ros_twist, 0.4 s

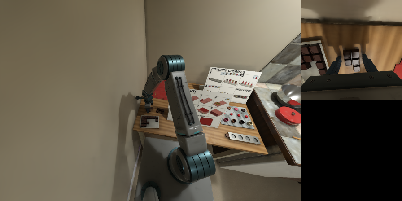R 476 251 21, -1 0 -100, 100 8 -1, 60. Base. Head 8 54. Camera -4 161 816, 58 8 -81, 14 -99 0

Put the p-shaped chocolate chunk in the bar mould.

twist: {linear: {x: -0.001, y: 0.000, z: -0.001}, angular: {x: 0.00, y: 0.00, z: 0.00}}
gripper: {position: 0.056}
cmd_vel: {linear: {x: 0.000, y: 0.000}, angular: {z: 0.000}}
head: {pan: 0.00, tilt: 0.00}
